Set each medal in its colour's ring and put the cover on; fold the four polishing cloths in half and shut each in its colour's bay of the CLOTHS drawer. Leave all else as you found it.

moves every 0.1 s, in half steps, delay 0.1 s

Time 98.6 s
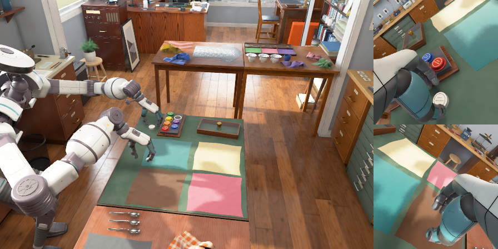C534 R445732527500600500599500485043t521526654i530590655m506590654e364698430 L444756636500600500401500515049t521476653i530407655m506407655e333731711

L499522502
L499514502
L500506500
hold
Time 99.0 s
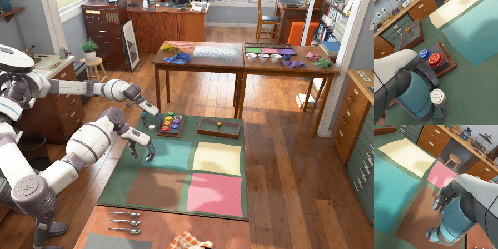C534 R445732527500600500599500485043t521526654i530590655m506590654e364698430 L444760636500600500401500515049t521476653i530407655m506408655e331732711

L500502500
hold
Lt500497500i500502500m500502500
Lt500494500i500505500m500505500
Li500505500m500505500
Lt500495500i500505500m500505500
Lt500502500i500505500m500505500
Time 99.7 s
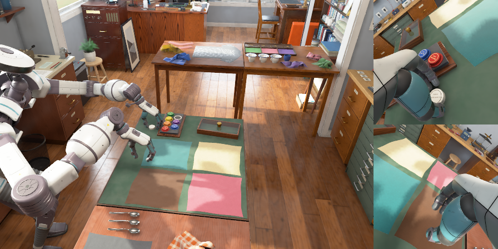C534 R445732527500600500599500485043t521526654i530590655m506590654e364698430 L444760636500600500401500515040t521472653i530412655m506412655e331732711

Li500505500m500505500
Li500505500m500505500
Li500505500m500505500
Li500505500m500501500
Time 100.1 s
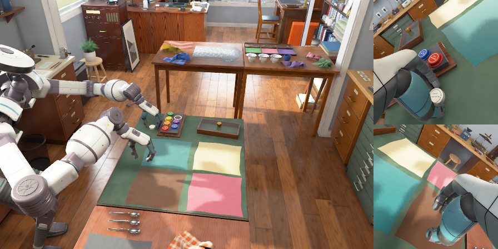C534 R445732527500600500599500485043t521526654i530590655m506590654e364698430 L444760636500600500401500515036t521474653i530417655m506417655e331732711

Li500506500
Lt500498500i500501500m500501500
Lt501494499i500503499m500503499
Lt501492499
